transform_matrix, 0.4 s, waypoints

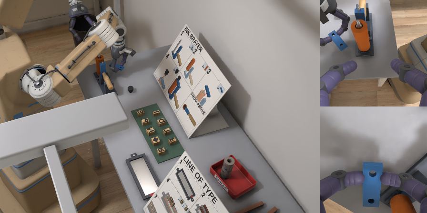R 478 -139 40, 0 0 -100, -95 -32 0, 18, tips 0 -19 130, 0 16 130. L 415 27 166, -25 -66 -71, -94 35 0, 46, tips 0 32 146, 0 -31 147. Base. Camera -356 -1225 1266, 49 47 -74, 72 -69 4
right matrix: 0.317 -0.948 -0.002 0.478 -0.948 -0.317 -0.001 -0.139 0.001 0.002 -1.000 0.040; gripper: 0.018; thumb: 0.000 -0.019 0.130; index: 0.000 0.016 0.130
left matrix: -0.250 -0.935 -0.251 0.415 -0.661 0.354 -0.661 0.027 0.707 0.001 -0.707 0.166; gripper: 0.046; thumb: 0.000 0.032 0.146; index: 0.000 -0.031 0.147
base: 0.000 0.000 0.000

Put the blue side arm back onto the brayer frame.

right matrix: 0.204 -0.979 0.003 0.461 -0.979 -0.204 0.011 -0.136 -0.010 -0.005 -1.000 0.141; gripper: 0.004; thumb: 0.000 -0.011 0.125; index: 0.000 0.002 0.123
left matrix: -0.249 -0.935 -0.251 0.415 -0.662 0.354 -0.660 0.027 0.706 0.001 -0.708 0.166; thumb: 0.000 0.031 0.146; index: 0.000 -0.031 0.146
